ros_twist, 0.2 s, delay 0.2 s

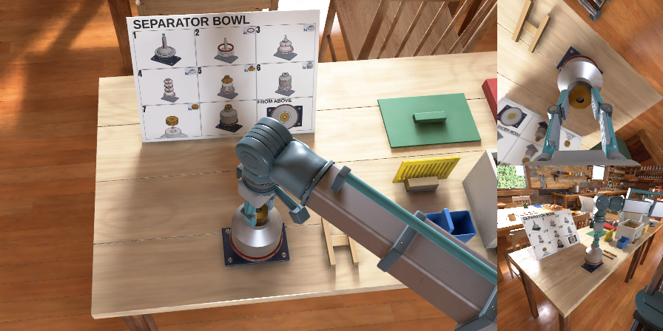R 557 -482 975, 0 1 -100, 77 64 0, 36. Camera 652 -24 1942, -8 -50 -86, -99 11 2

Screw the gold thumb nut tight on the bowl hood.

twist: {linear: {x: -0.004, y: 0.000, z: 0.000}, angular: {x: -0.01, y: -0.02, z: -1.94}}
gripper: {position: 0.000}
